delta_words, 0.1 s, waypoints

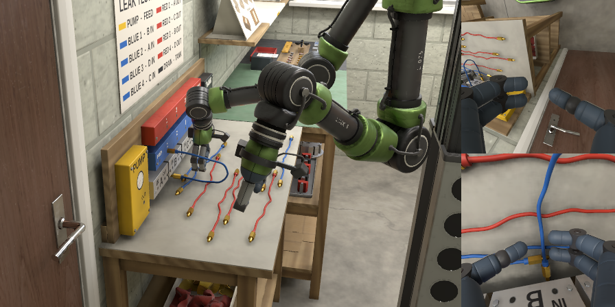R -75 710 1503, -3 99 -14, -19 -14 -97, 24, tips 0 -21 129, 12 20 130, -12 20 131. L 41 471 883, -15 90 42, -35 35 -87, 24, tips 0 21 130, 12 -20 130, -12 -20 131. Base. Camera 1614, 1 40 92, 100 -2 0

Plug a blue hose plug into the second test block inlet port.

R left 3 down 42 near 10 tipleft 1 close 1t500500501i500500500m500500500 L down 1 open 1t500500500i500500500m500500500 B500501500
